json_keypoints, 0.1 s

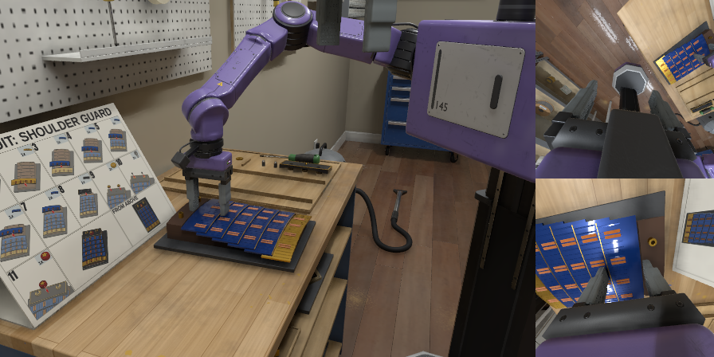R 571 -233 65, 0 0 -100, 79 -62 0, 62. L 484 157 434, 0 0 -100, 0 -100 0, 94. Base. Camera 762 610 462, -34 -87 -36, -93 36 1
{"right": {"points": [570.0, -232.5, 185.1, 538.3, -207.6, 64.9, 602.8, -257.9, 65.3]}, "left": {"points": [484.5, 157.2, 554.3, 484.5, 100.2, 434.3, 484.5, 214.2, 434.3]}, "base": [0.0, 0.0, 0.000]}

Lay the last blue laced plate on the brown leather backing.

{"right": {"points": [566.2, -234.8, 197.9, 533.2, -208.9, 77.7, 600.1, -261.0, 78.1]}, "left": {"points": [484.5, 157.1, 554.3, 484.5, 100.1, 434.3, 484.5, 214.1, 434.3]}, "base": [-0.1, 0.0, 0.000]}
